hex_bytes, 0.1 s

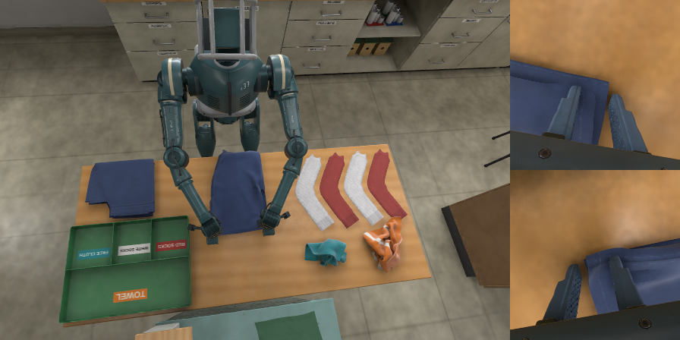R -86 1307 224, -1 100 7, -12 -7 99, 32. L 152 1308 265, 0 100 7, 12 7 -99, 32. Base. Camera 1323, 7 92 38, 100 -8 0

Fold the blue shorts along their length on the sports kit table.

80180180C800800800B4F7FF80380D800800800B57800800800
